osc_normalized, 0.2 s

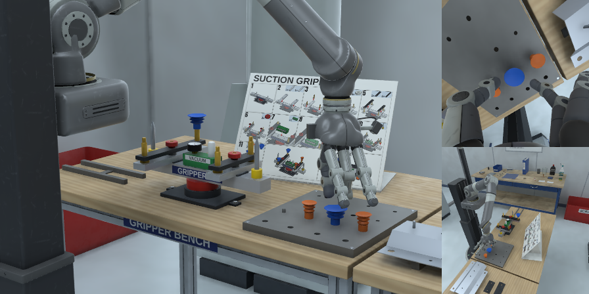R 441 -406 89, -5 -5 -100, -67 -74 7, 61, tips 0 -43 176, 30 123 159, 0 41 178, -30 124 157. Base. Camera -924 -1084 555, 79 57 -24, 58 -81 -1

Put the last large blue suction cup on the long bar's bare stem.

[0.001, 0.001, -0.034, 0.000, 0.000, 0.000, 0.20, 0.000, 0.000, 0.000, 0.000, 0.000, 0.000, 0.000, 0.000, 0.000, 0.000, 0.000, 0.000, 0.000, 0.000, 0.000]
